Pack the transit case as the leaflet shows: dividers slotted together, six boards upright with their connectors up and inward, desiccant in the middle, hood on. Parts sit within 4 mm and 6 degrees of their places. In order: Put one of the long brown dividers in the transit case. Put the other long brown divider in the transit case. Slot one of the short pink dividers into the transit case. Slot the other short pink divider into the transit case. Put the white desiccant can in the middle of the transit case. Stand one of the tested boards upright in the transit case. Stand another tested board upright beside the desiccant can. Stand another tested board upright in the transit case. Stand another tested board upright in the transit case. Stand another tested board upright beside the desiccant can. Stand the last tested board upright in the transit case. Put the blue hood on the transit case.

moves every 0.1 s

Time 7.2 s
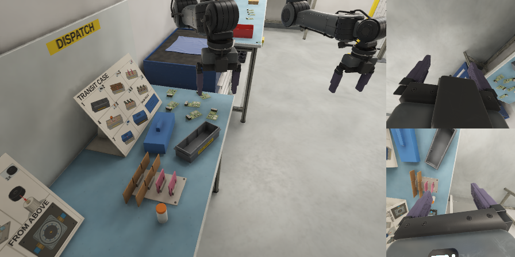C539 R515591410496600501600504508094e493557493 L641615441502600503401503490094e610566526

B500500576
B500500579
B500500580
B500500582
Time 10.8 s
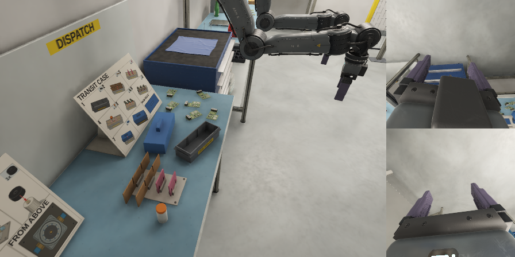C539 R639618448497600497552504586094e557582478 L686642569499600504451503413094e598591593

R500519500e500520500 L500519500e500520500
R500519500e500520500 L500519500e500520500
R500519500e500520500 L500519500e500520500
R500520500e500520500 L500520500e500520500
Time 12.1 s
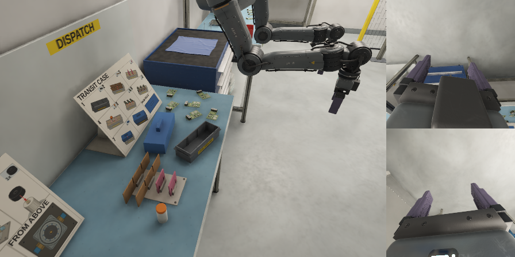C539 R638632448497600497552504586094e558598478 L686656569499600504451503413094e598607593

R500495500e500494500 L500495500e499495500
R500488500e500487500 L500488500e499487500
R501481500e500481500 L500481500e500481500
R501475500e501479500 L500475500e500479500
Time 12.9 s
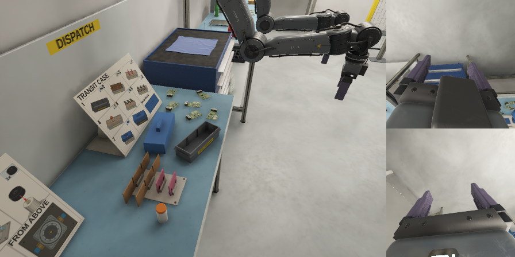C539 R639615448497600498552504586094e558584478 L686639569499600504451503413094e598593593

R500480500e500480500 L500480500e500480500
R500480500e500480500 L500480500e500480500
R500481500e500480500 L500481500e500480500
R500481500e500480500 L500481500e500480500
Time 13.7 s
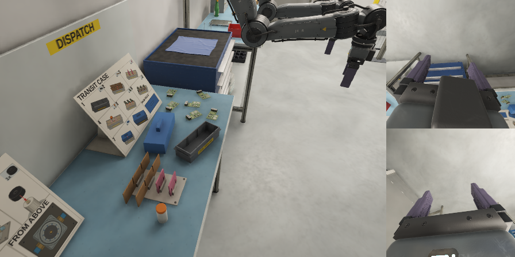C539 R639603448497600497552504586094e558569478 L686627569499600504451503413094e598578593

hold
hold
hold
L500500500
Re503499503
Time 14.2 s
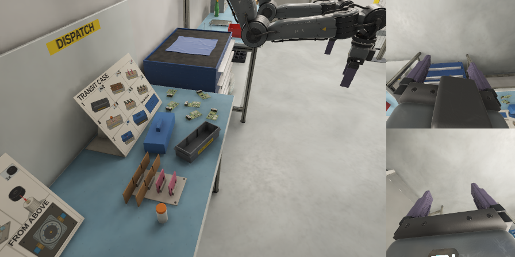C539 R638603448497600497552504586094e558569478 L686627569499600504451503413094e598578593

hold
Re506497506
hold
Re507496506
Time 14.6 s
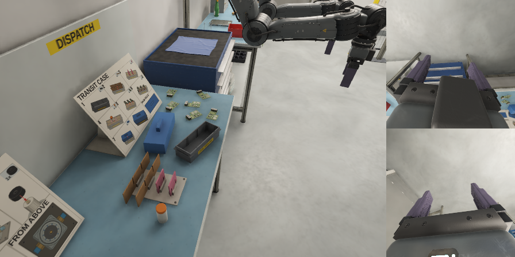C539 R639603448497600498552504586094e559568480 L686627569499600504451503413094e598578593

Re509496505
R494503498500500500460
R479513491500501500460e488508505
R466521486500502500460
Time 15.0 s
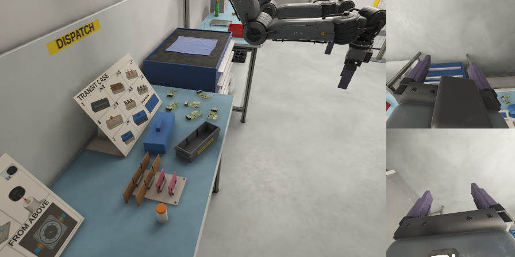C539 R634605447497600497552504585094e559569482 L686627569499600504451503413094e598578593

R462524483500503500500
R463525482500503500460
R463525483500503500460
R463525484500503501467
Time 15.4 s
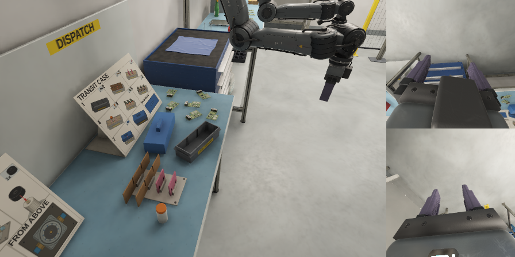C539 R618616439497600498556503583054e547575484 L686627569499600504451503413094e598578593

R463525483500502501500
R463524481500502500500
R463524482500503500500
R464524483500503500500
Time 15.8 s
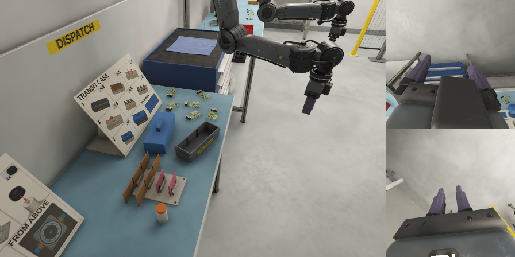C539 R602627431497600498559504581028e536578484 L686627569499600504451503413094e598578593

R463524483500502500500
R461522486500502500500
R457516493
R454511500
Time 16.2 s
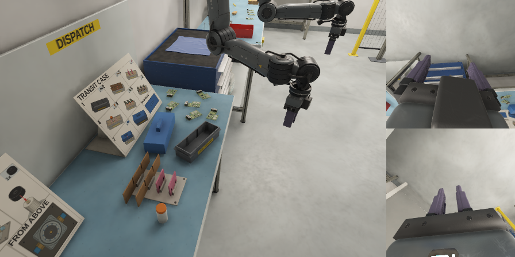C539 R584636425497600498561504579028e525580486 L686627569499600504451503413094e598578593

R454509502
R454508501
R455508501
R454508502
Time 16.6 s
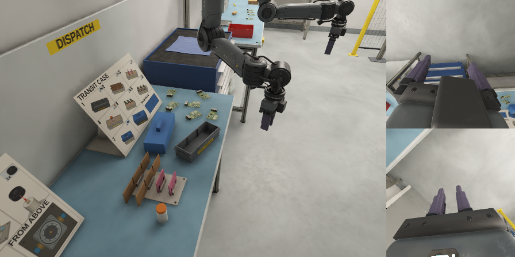C539 R564640426497600498561503579028e516580495 L686627569499600504451503413094e598578593

R454508502e484498514
R454509501
R454510500
R454508502
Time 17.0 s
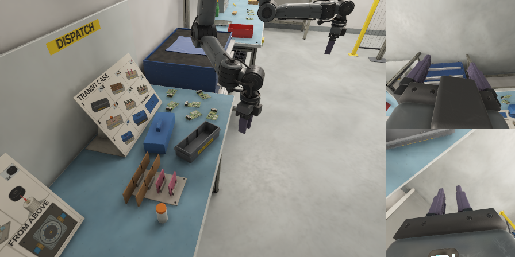C539 R543644426497600498561504579028e509579501 L686627569499600504451503413094e598578593

R454504505
R454501508
R455499510
R455499511
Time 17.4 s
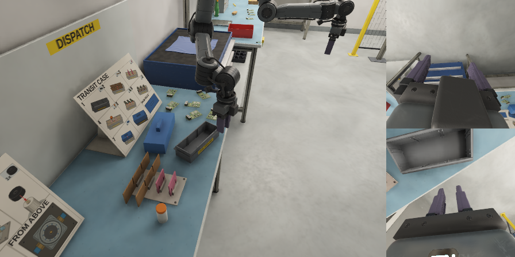C539 R523645429497600498561503579028e508578508 L686627569499600504451503413094e598578593

R454501510e495498509
R461501508
R479500504
R496501501500500500500
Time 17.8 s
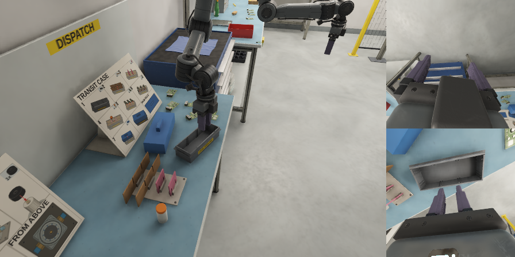C539 R507645433497600498561504579028e507577511 L686627569499600504451503413094e598578593

hold
hold
R492500491500506500500
R484500483500512500500
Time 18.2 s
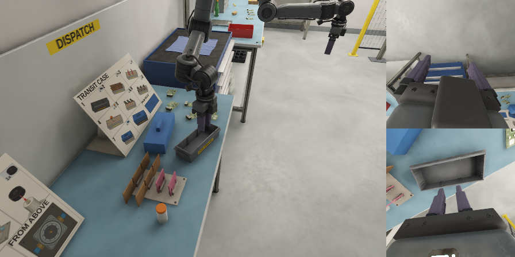C539 R506645431497600498564504577028e507577510 L686627569499600504451503413094e598578593

R480500479500515500500
R480500479500515500500
R480500480500515500500
R480499480500515501500
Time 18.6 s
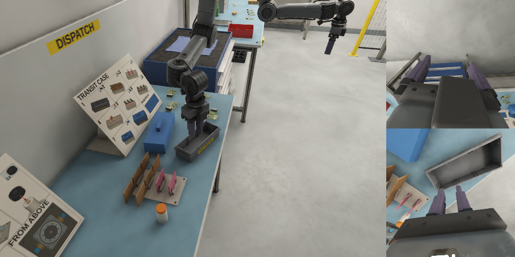C539 R497645423497600499580503560028e511579500 L686627569499600504451503413094e598578593

R480499480500515501500
R481499480500514500500
R488500488500508500500
hold
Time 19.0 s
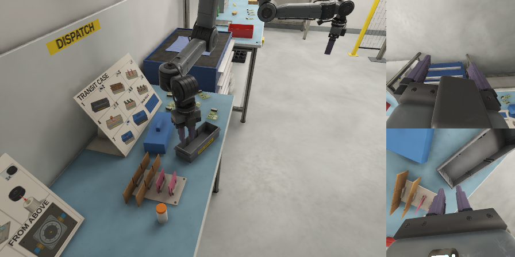C539 R490645415497600500590503544028e510580492 L686627569499600504451503413094e598578593

R499500501
hold
R498500498500501500500
R489502491500507500500
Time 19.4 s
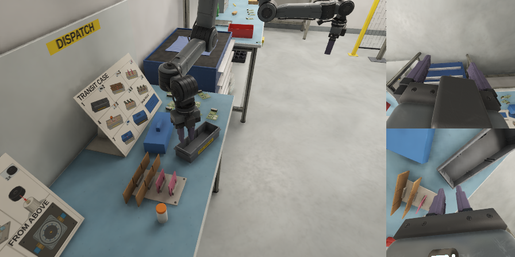C539 R490645415496600500590503544028e510580492 L686627569499600504451503413094e598578593

R478503483500513500500
R471502479500515500500
R471501478500516500500
R472501478499516501500
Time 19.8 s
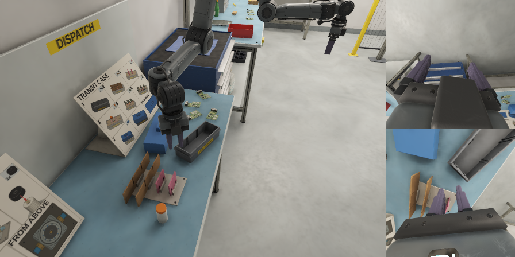C539 R479646407497600501597503523028e504579483 L686627569499600504451503413094e598578593

R471502479499516501500
R471503480500516500500
R471503480500515500500
R472502479500515500500
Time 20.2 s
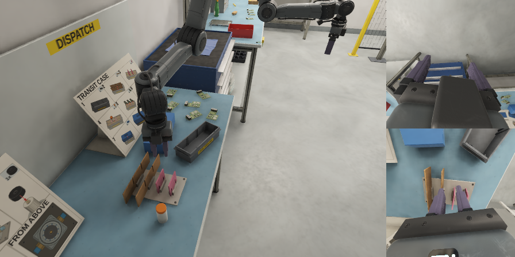C539 R467648398497600502600503499028e497576474 L686627569499600504451503413094e598578593

R471502480500516501500
R471502479499516501500
R473502481499515500500
R484501488500509500500
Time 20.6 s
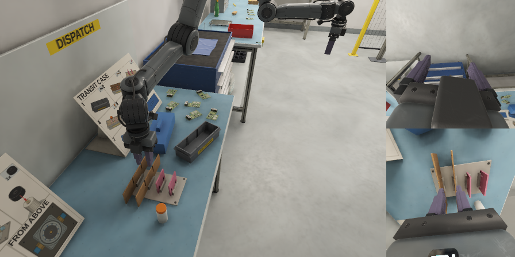C539 R455649390497600502597503475028e489571464 L686627569499600504451503413094e598578593

hold
hold
hold
hold
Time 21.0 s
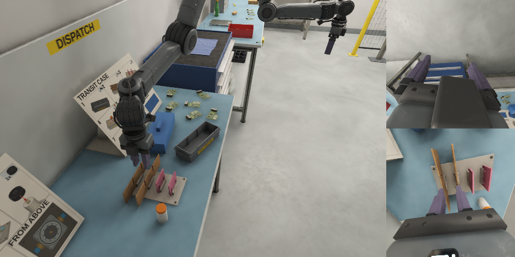C539 R454649389497600503596504473028e488570462 L686627569499600504451503413094e598578593

hold
hold
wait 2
R495506500500500500494
R489513501
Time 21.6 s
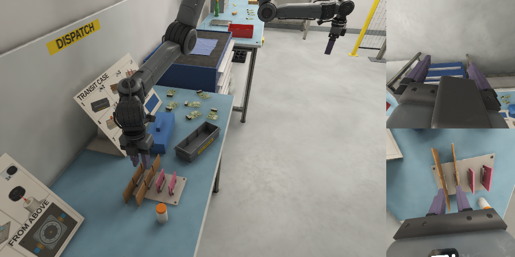C539 R453650389497600503596504473028e488570462 L686627569499600504451503413094e598578593

R485513501
R487513501
R493514500
R498515501
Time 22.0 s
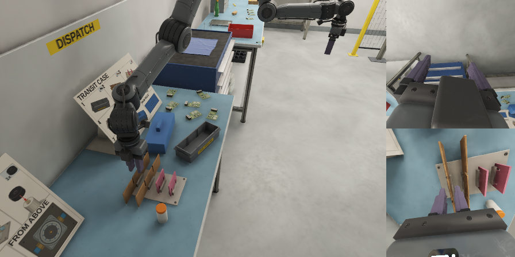C539 R448656389497600503596504473022e483566458 L686627569499600504451503413094e598578593

R500510500
R500506500
hold
hold
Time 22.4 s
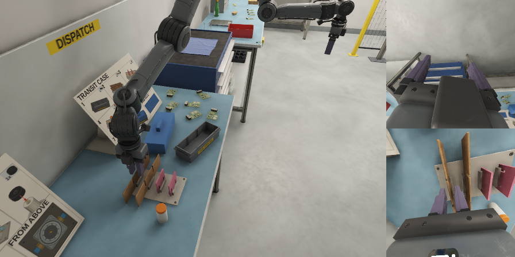C539 R448660389497600502596504473022e483565457 L686627569499600504451503413094e598578593

hold
hold
R500500500500500500478
hold
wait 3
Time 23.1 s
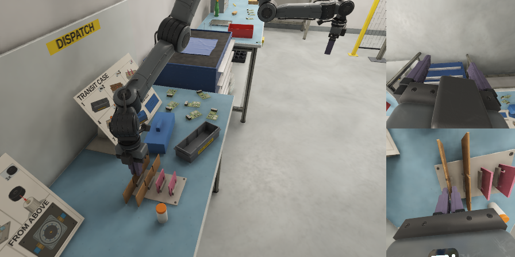C539 R448660389497600502596504473004e483565457 L686627569499600504451503413094e598578593

hold
hold
hold
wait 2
R500497500
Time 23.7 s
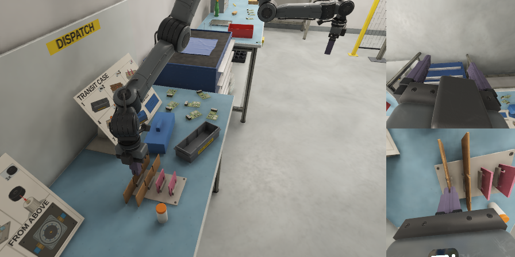C539 R448660389497600503596504473003e483565457 L686627569499600504451503413094e598578593

R499494500
R499490500
R500487500
R500487500
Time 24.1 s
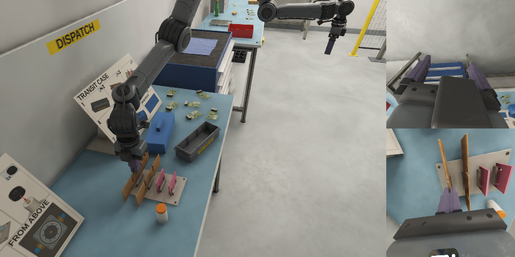C539 R448655389497600502596504473003e483567459 L686627569499600504451503413094e598578593

R500488500
R500492500
hold
hold
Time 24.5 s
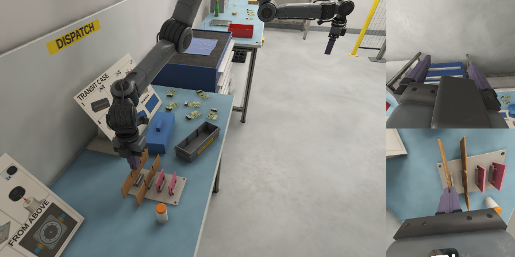C539 R448652389497600502596504473003e484568460 L686627569499600504451503413094e598578593

hold
Re496499500
Re489495499
Re484491497
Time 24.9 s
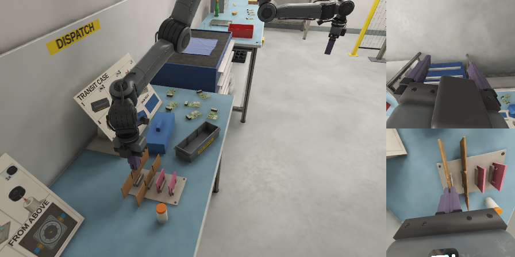C539 R448652389496600503596504473003e482567460 L686627569499600504451503413094e598578593

Re482488495
Re482486494
Re482485493
Re483484492
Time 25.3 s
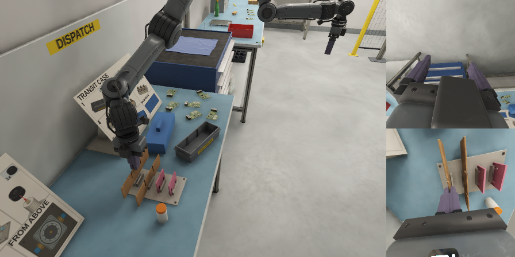C539 R448652389496600502596504473003e474561457 L686627569499600504451503413094e598578593

Re485484491
Re486484491
Re488484491
Re489484490
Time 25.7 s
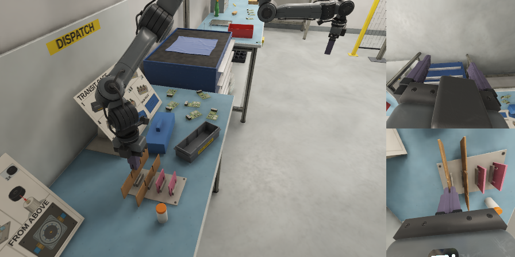C539 R448652389497600502596504473003e468554453 L686627569499600504451503413094e598578593

Re490484490
Re492486491
Re493486491
R500499500e493485491
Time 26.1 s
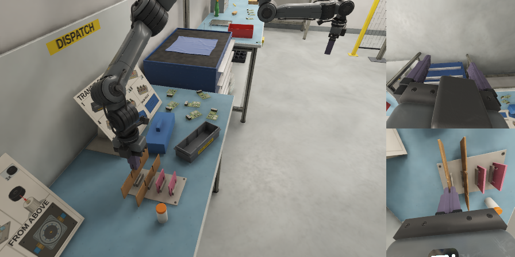C539 R448652389497600502596504473003e464548449 L686627569499600504451503413094e598578593

R500487500e486483499
R501472501
R509476511500502500500
R522491524500505500500
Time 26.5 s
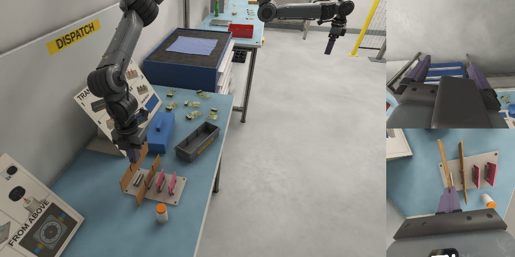C539 R449643391496600502596504472003e456542453 L686627568499600504451503413094e598578593

R531501532500507499500
R532501532500507499500
R531500530500507499500
R531500530500507499500
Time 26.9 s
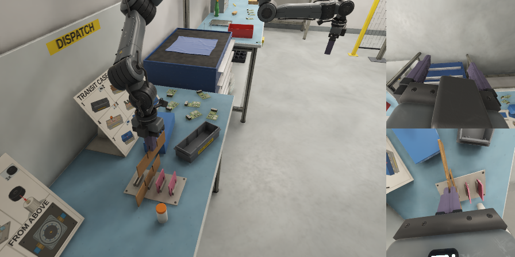C539 R463643405497600502592503462003e453547469 L686627569499600504451503413094e598578593

R530500531500507500500
R529500530500508500500
R529500529500508499500
R530501530500507499500
